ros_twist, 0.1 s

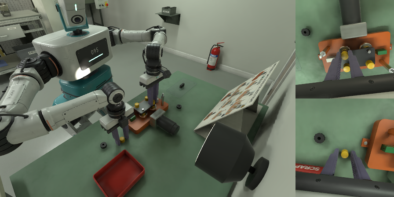R 408 -208 15, 0 0 -100, 29 96 0, 36. L 454 15 83, 0 -1 -100, -29 -96 0, 21. Base. Camera 692 -508 575, -35 69 -64, 89 45 -1

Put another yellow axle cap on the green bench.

right_twist: {linear: {x: 0.000, y: 0.000, z: 0.040}, angular: {x: 0.00, y: 0.00, z: 0.00}}
right_gripper: {position: 0.036}
left_twist: {linear: {x: 0.000, y: 0.000, z: 0.000}, angular: {x: 0.00, y: 0.00, z: 0.00}}
left_gripper: {position: 0.000}
cmd_vel: {linear: {x: 0.000, y: 0.000}, angular: {z: 0.00}}
